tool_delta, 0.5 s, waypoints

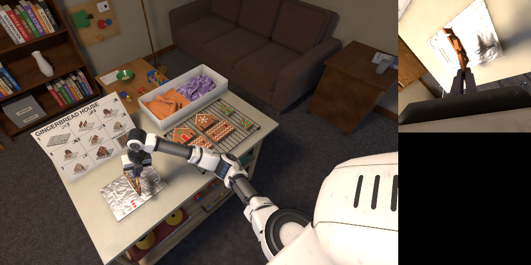R -304 854 475, -23 97 -10, 89 25 37, 7. Base. Camera 1816, -3 77 63, 100 4 0

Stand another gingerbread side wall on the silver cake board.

R511403575475496472501 B500500500
